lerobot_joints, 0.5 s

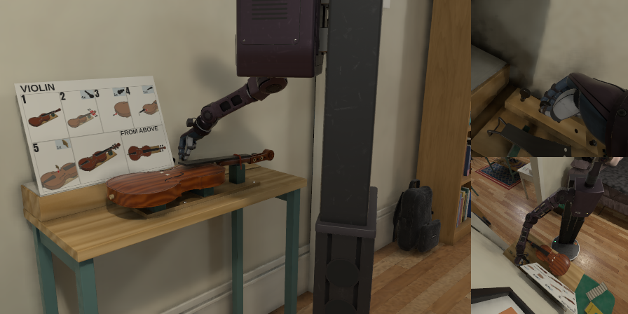R joints 19 53 -34 55 56 -22 35, 490 -490 868, 18 19 -97, 82 -58 4, 3, tips 13 30 104, 20 45 105, 5 47 105, -8 33 51, -17 33 46. Torso joints 831. Base. Camera -152 895 1248, 30 -92 -24, -95 -31 -1
{"j1.pos": 19.0, "j2.pos": 53.5, "j3.pos": -34.3, "j4.pos": 54.7, "j5.pos": 56.4, "j6.pos": -21.8, "j7.pos": 34.8, "grip.pos": 4, "thumb_x.pos": 12.5, "thumb_y.pos": 30.3, "thumb_z.pos": 103.9, "index_x.pos": 20.5, "index_y.pos": 45.5, "index_z.pos": 105.5, "middle_x.pos": 5.2, "middle_y.pos": 46.6, "middle_z.pos": 104.8, "ring_x.pos": -7.8, "ring_y.pos": 33.4, "ring_z.pos": 51.0, "little_x.pos": -17.5, "little_y.pos": 32.8, "little_z.pos": 46.2, "t1.pos": 831.5, "forward.pos": 0.0, "left.pos": 0.0, "turn_left.pos": 0.0}

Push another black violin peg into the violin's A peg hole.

{"j1.pos": 14.4, "j2.pos": 61.3, "j3.pos": -31.4, "j4.pos": 69.2, "j5.pos": 49.8, "j6.pos": -29.1, "j7.pos": 42.9, "grip.pos": 0, "thumb_x.pos": 14.6, "thumb_y.pos": 45.4, "thumb_z.pos": 98.3, "index_x.pos": 18.0, "index_y.pos": 38.6, "index_z.pos": 102.6, "middle_x.pos": 4.7, "middle_y.pos": 39.7, "middle_z.pos": 101.1, "ring_x.pos": -7.8, "ring_y.pos": 33.4, "ring_z.pos": 49.4, "little_x.pos": -17.5, "little_y.pos": 33.8, "little_z.pos": 43.8, "t1.pos": 831.5, "forward.pos": 0.0, "left.pos": 0.1, "turn_left.pos": 0.0}
